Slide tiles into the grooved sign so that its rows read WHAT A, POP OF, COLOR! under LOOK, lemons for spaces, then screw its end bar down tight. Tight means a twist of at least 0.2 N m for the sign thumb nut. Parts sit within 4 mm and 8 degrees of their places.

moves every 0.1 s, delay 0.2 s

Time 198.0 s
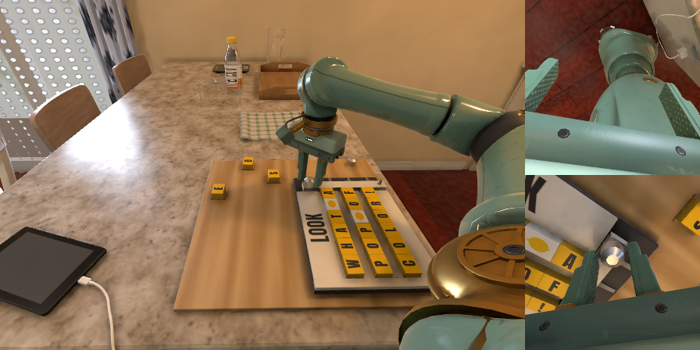C536 R527588368500600500422500562032e590543334 L426523237500600500571500570110e394496178 E455536

R501499500500491500500
hold
hold
hold
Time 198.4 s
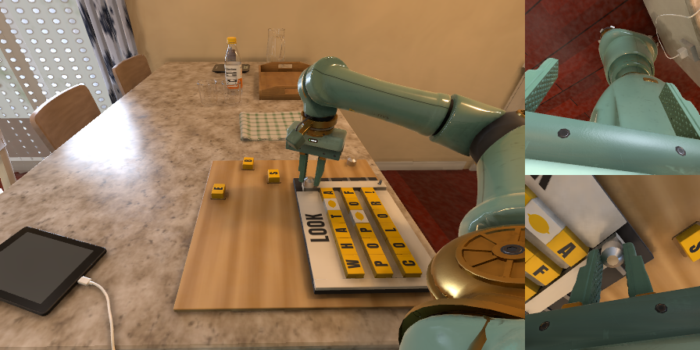C536 R527588368500600500409500542024e590544334 L426523237500600500571500570110e394496178 E455536

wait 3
R500500500500502500500
R500500500500505500500
R500500500500507500500
R500500500500507500500
R500500499500507500500
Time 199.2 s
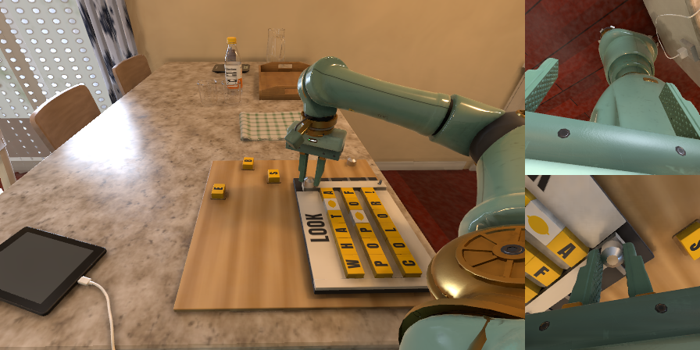C536 R527588368500600500411500546024e590544334 L426523237500600500571500570110e394496178 E455536

R500500499500506500500
R500500499500506500500
R500500500500506500500
R500500500500506500500
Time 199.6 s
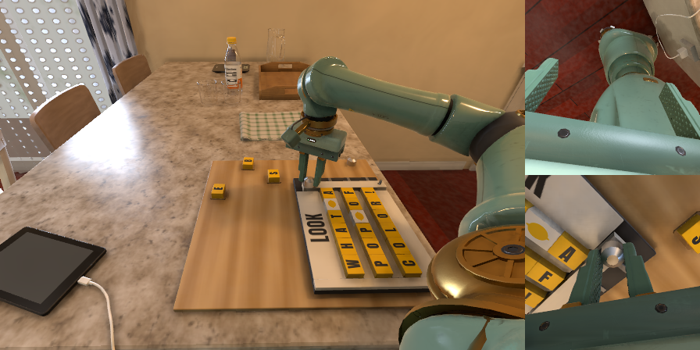C536 R527588368500600500415500553024e590544334 L426523237500600500571500570110e394496178 E455536

R500500500500506500500
R500500500500506500500
R500500500500506500500
R500500499500507500500
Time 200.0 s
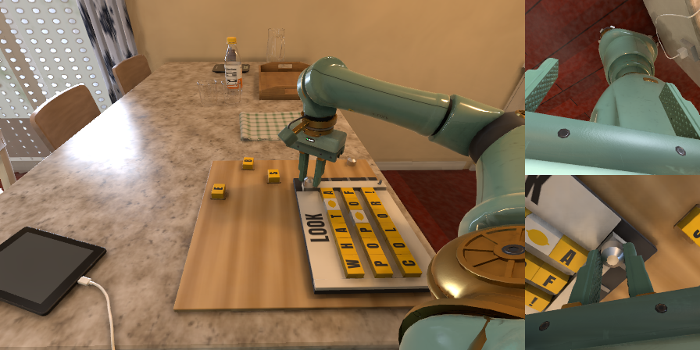C536 R527588368501600500420500561024e589544334 L426523237500600500571500570110e394496178 E455536

R500499499500507500500
R500499500500506500500
R501499500500510500500
R500499500500513500500
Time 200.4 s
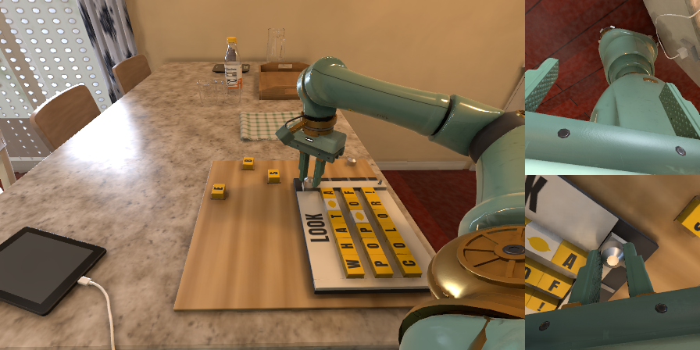C536 R527588368501600500426500568024e589544334 L426523237500600500571500570110e394496178 E455536

R500500500500512500500
R500500499500509501500
R500500499500505500500
R501499500500503500500
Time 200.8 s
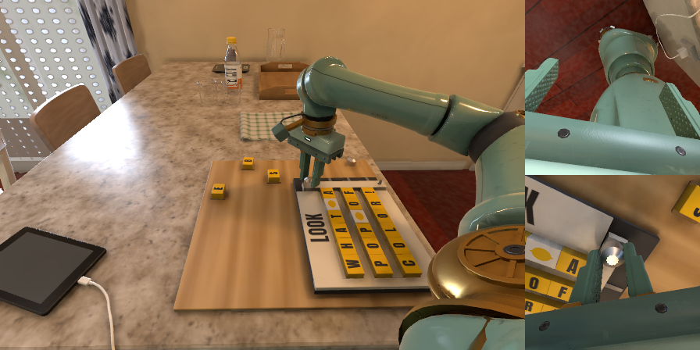C536 R527588368500600500439500579024e590543334 L426523237500600500571500570110e394496178 E455536

hold
hold
R500499500501500500515
R500499500501500500511
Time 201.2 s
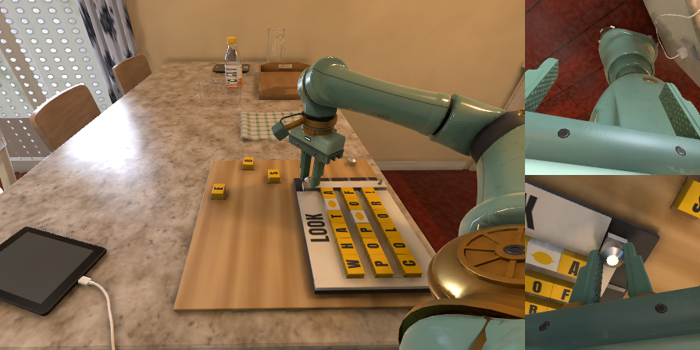C536 R527588368500600500441500581023e590543334 L426523237500600500571500570110e394496178 E455536

hold
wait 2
R501500499
hold
hold
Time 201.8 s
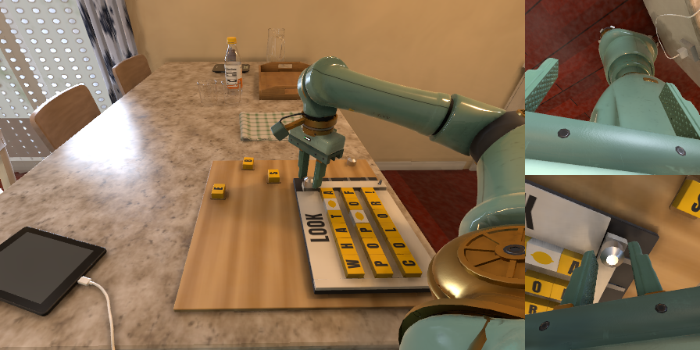C536 R527588368500600501441499581034e590543334 L426523237500600500571500570110e394496178 E455536

hold
R500500500500494500500
R500500500500486500500
R500499500500474500500
R500499500500466500500
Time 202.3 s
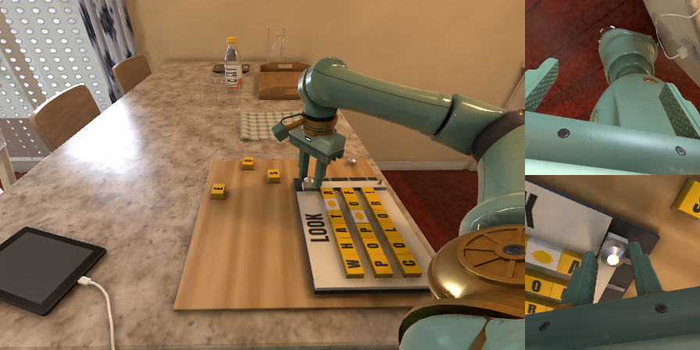C536 R527588368500600501438500579034e590543334 L426523237500600500571500570110e394496178 E455536

R500500499500472500500
R500500499500482500466
R500499500500491500500
hold
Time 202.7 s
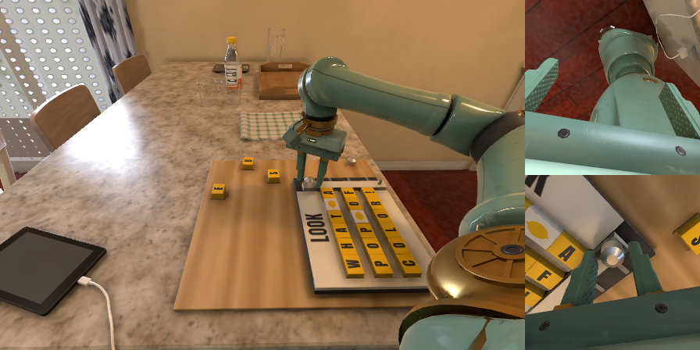C536 R527588368500600500410500544034e590543334 L426523237500600500571500570110e394496178 E455536

hold
R500499500500500500500
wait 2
R500499500500502500500
R500499500500504500500
R500499500500505500500
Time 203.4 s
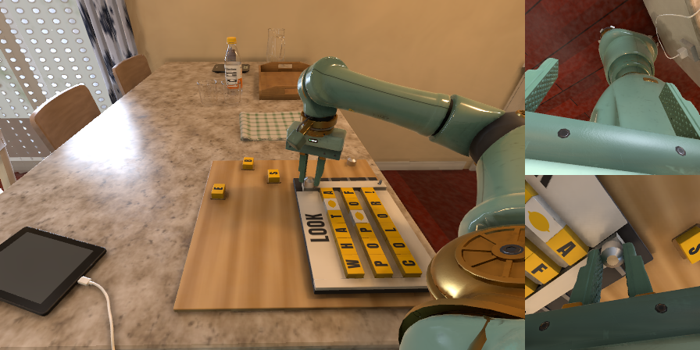C536 R527588368500600500408500539023e590544334 L426523237500600500571500570110e394496178 E455536

R500499500500499500500
hold
hold
hold
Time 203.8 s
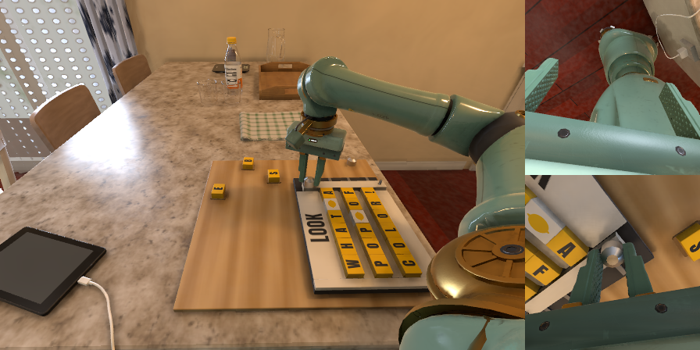C536 R527588368500600500409500541023e589544334 L426523237500600500571500570110e394496178 E455536

hold
R500500499500500500514
R500499499500500501511
R500494500
R500488500
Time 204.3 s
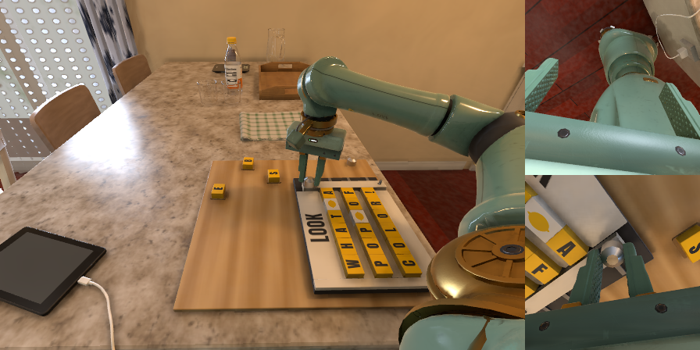C536 R527588368500600500409500541035e590544334 L426523237500600500571500570110e394496178 E455536

R500485500
R501486500500498500500
R505491503500492500500
R509497507500483499500
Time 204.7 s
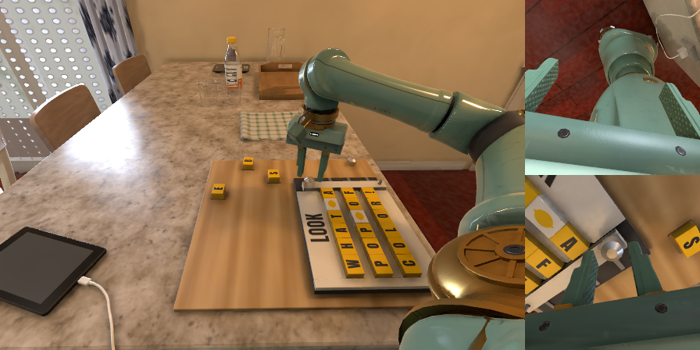C536 R527583368499600500408499540034e589543334 L426523237500600500571500570110e394496178 E455536

R515500513501471499500
R521500519501460500500
R525499523500453500500
R526500524500450500500
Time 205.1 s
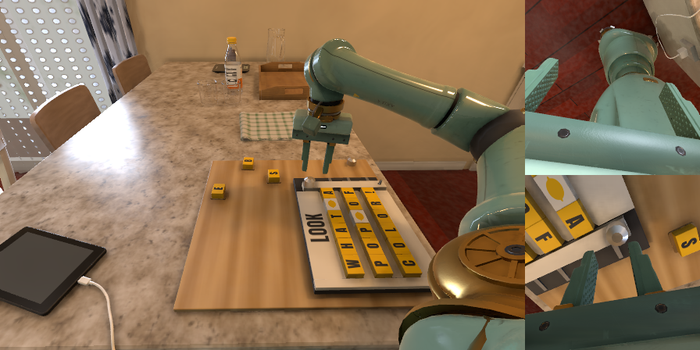C536 R531581371500600500401500515034e590542333 L426523237500600500571500570110e394496178 E455536

R527500524501448500500
R527499524502448500500
R527499524502448500500
R527500525501448500500
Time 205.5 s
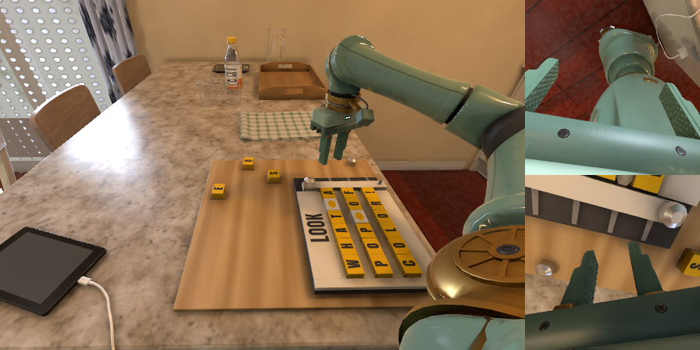C536 R542581382500600499417499444034e592541332 L426523237500600500571500570110e394496178 E455536

R526501525501449499500
R525503524502450499500
R522509520502456500500
R517514516501465500500
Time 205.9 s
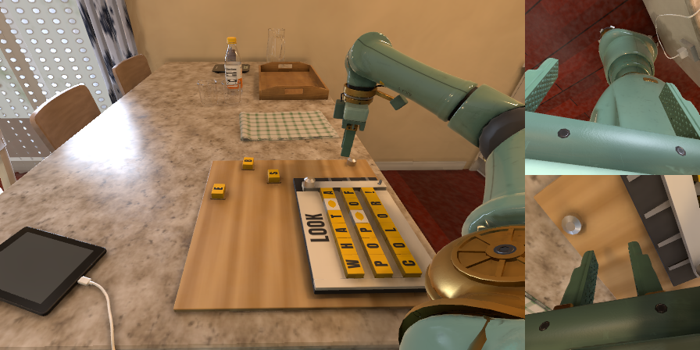C536 R554582392499600499481499402034e591542333 L426523237500600500571500570110e394496178 E455536

R511512511501478499500
R505508505501489499500
R502503501
R501500500
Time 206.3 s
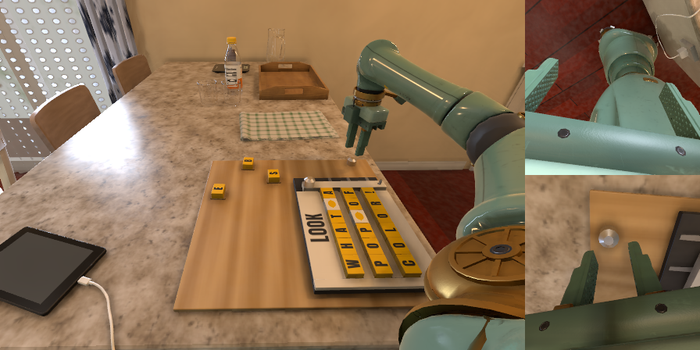C536 R562587400500600499534500406034e589545334 L426523237500600500571500570110e394496178 E455536

hold
hold
R500503500500503500500
R501506501500505500500
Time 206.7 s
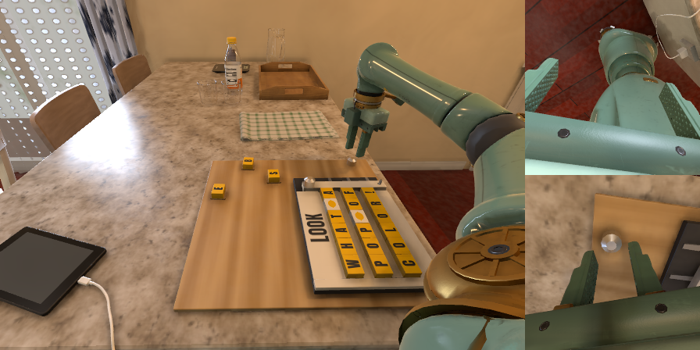C536 R562587400500600500536500407034e589545334 L426523237500600500571500570110e394496178 E455536

R502512501500506500500
R501518501500506501500
R501515500500504500500
R500509499
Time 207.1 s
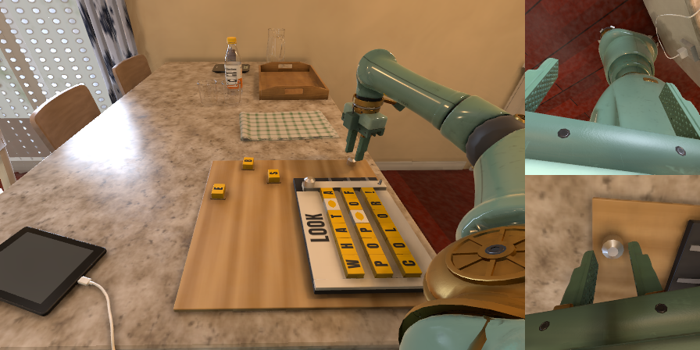C536 R563592400500600500529500404034e589545334 L426523237500600500571500570110e394496178 E455536

R500503500
R500500500501500500466
hold
hold
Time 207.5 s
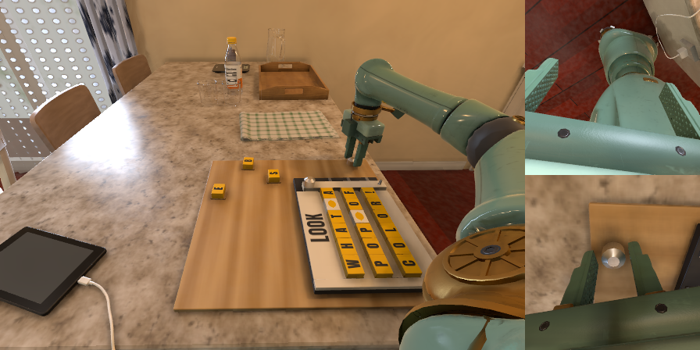C536 R563595401500600500527500404032e590546334 L426523237500600500571500570110e394496178 E455536

hold
hold
R501495498500497500500
R502488495500492500500
R504476489500482500500
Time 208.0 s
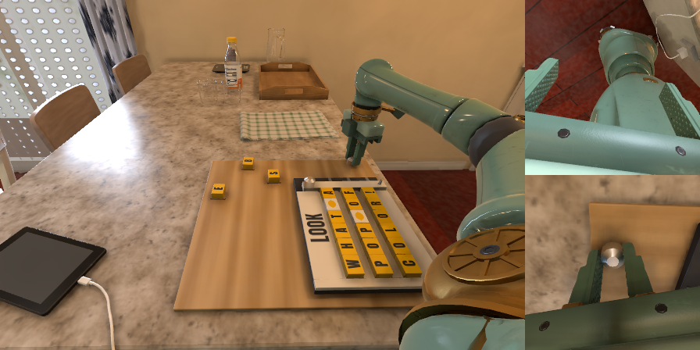C536 R563595400500600501527500404023e590545333 L426523237500600500571500570110e394496178 E455536

R505467482500470500500
R507471475500459500500
R508480472500452500500e520471479
R508490470499449500500e519476477
